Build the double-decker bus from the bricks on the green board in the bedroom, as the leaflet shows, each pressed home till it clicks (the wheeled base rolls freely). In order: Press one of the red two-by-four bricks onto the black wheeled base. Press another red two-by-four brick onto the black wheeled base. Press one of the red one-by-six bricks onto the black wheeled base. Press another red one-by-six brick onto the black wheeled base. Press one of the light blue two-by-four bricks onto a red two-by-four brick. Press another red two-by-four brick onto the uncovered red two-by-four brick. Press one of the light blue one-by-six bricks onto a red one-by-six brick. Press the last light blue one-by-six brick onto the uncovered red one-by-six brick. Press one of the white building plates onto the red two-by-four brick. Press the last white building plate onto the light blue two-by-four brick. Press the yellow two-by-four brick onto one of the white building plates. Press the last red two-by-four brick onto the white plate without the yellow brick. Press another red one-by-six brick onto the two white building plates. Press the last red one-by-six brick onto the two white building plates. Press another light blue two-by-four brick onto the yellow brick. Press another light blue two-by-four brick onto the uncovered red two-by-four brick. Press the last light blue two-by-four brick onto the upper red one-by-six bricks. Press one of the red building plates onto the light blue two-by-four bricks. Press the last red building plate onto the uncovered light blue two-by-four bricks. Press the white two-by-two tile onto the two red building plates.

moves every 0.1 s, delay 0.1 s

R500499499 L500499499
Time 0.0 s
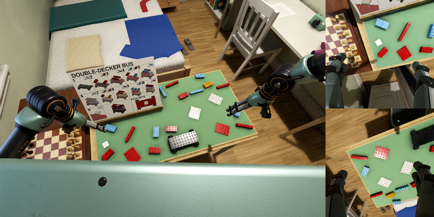C563 R593645322500600500400500502126t500425646i512574647m488574647e607513294 L421645302500600500600500497126t500575645i512426647m488426647e384602234

hold
L502500499500500499500
L504501498500501497500
L508501497500501496500
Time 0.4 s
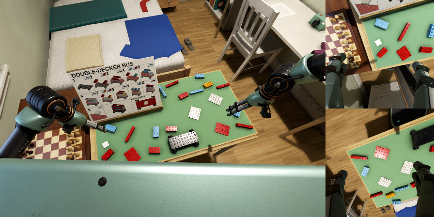C563 R593645322500600500400500502126t500425646i512574647m488574647e607513294 L421646302501600499600499497126t500575645i512426647m488426647e385603234

L511502497500501494500
L515502497500501492500
L518503497500501490500
L521503496500501488500
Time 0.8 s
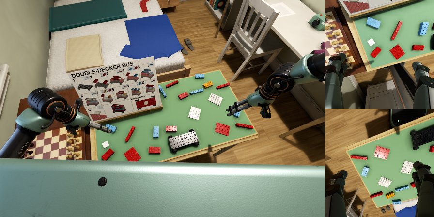C563 R593645322500600500400500502126t500425646i512574647m488574647e607513294 L427647302510599499599490496126t500575645i512426647m488426647e385603233

L524502495500501486500
L526500495500500484500
L529498495500500483500
L531496495500499481500
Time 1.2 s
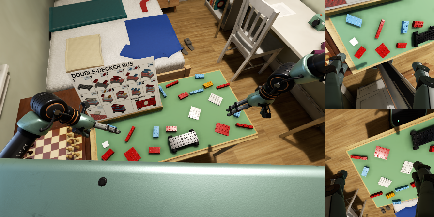C563 R593645322500600500400500502126t500425646i512574647m488574647e607513294 L439647300533594499594467495126t500575645i512426647m488426647e384602230

L534494495500497479500
L535491495499496478500
L534487496499494477500
L533483499499492475500
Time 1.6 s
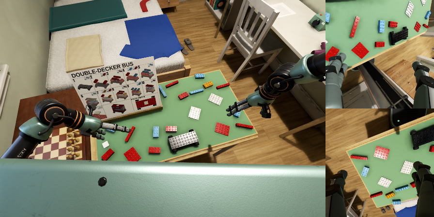C563 R593645322500600500400500502126t500425646i512574647m488574647e607513294 L452644299556583500583444499126t500575645i512426647m488426647e384601228

L531480501498490474500
L527477504497488474500
L524475508496485474500
L518474511495483475500
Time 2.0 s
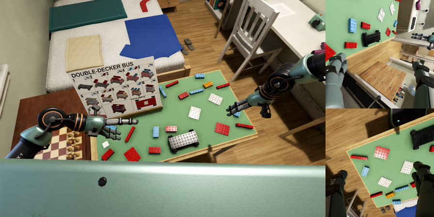C563 R593645322500600500400500502126t500425646i512574647m488574647e607513294 L466634301583554510553416515126t500575645i512426647m488426647e383599223

L512473516494480474500
L504475520492477475500
L495480523491475476500
L487485526489473477500
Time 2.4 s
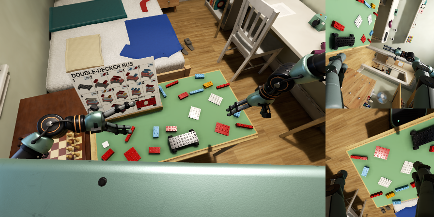C563 R593645322500600500400500502126t500425646i512574647m488574647e607513294 L468623310591525533513407535126t500575645i512426647m488426647e383597218

L478492528487471479500
L471500528484470481500
L465507527482468482500
L465507523481469482500
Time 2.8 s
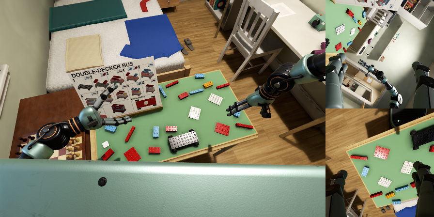C563 R593645323500600500400500502126t500425646i512574647m488574647e607513295 L457623322575513565470419551126t500575645i512426647m488426647e382594214

L467503521480469479500
L472498518479470475500
L477497514478472473500
L481502507477474473500
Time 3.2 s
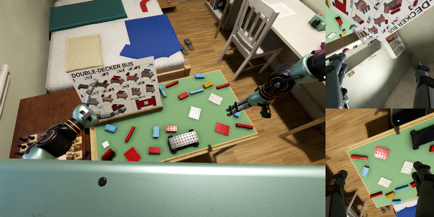C563 R593645323500600500400500502126t500425646i512574647m488574647e607513295 L444624331548517586427453549126t500575645i512426647m488426647e384594211

L483509502476476475500
L482516500475475477500
L479520499477475481500
L477521498480475485500
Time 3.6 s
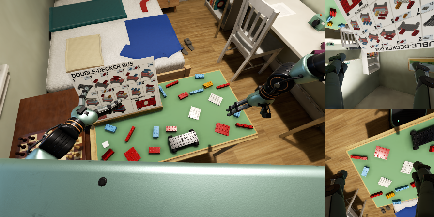C563 R593645323500600500400500502126t500425646i512574647m488574647e607513295 L438629332527533590406491532126t500575645i512426647m488426647e387596209

L477521496481475487500
L479521493481475488500
L483521488481476488500
L487520485482477488500
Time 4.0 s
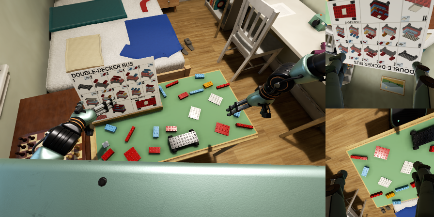C563 R593645323500600500400500502126t500425646i512574647m488574647e607513295 L427640330502557582402516492126t500575645i512426647m488426647e396604208

L490519481483478488500
L494517479483478488500
L497516477483479489500
L501514476483481489500
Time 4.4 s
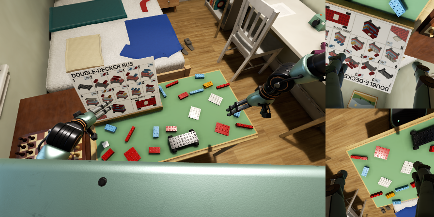C563 R593645323500600500400500502126t500425646i512574647m488574647e607513295 L424647322492573567411525461126t500575645i512426647m488426647e402608208

L503512476484482490500
L505510475484483490500
L507508475485485491500
L509506475485486492500
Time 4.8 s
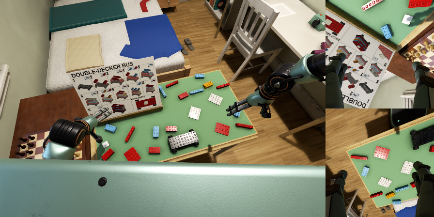C563 R593645323500600500400500502126t500425646i512574647m488574647e607513295 L426653311489589544430524433126t500575645i512426647m488426647e411614210

L510504476486487493500
L510503477487488493500
L510502477488489493500
L510500480489490494500
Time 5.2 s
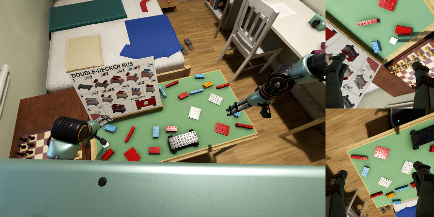C563 R593645323500600500400500502126t500425646i512574647m488574647e606513295 L430655301492597525445517418126t500575645i512426647m488426647e417617211

L510498481489492495500
L509498483490493496500
L508498484491494497500
L507498486492494497500
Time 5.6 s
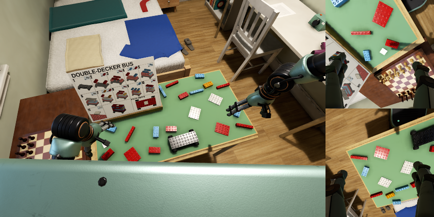C563 R593645323500600500400500502126t500425646i512574647m488574647e607513295 L434654295496599512454509412126t500575645i512426647m488426647e421618212

L506497488493495497500
L505497490495496498500
L504497491496497498500
L503498493496498499500
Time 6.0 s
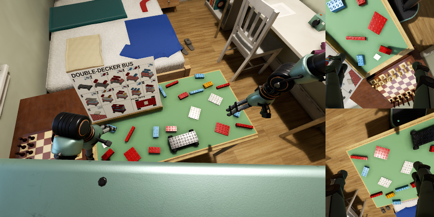C563 R593645323500600500400500502126t500425646i512574647m488574647e607513295 L437654290499600503460502408126t500575645i512426647m488426647e424620214

L502499495497499499500
L501499498
hold
hold
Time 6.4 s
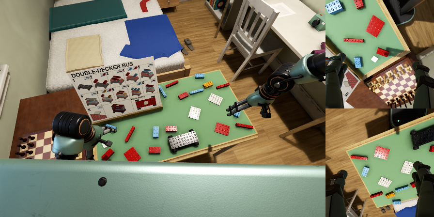C563 R593645323500600500400500502126t500425646i512574647m488574647e607513295 L438653288500600500461500408126t500575645i512426647m488426647e425620214

hold
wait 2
L499499498
hold
hold
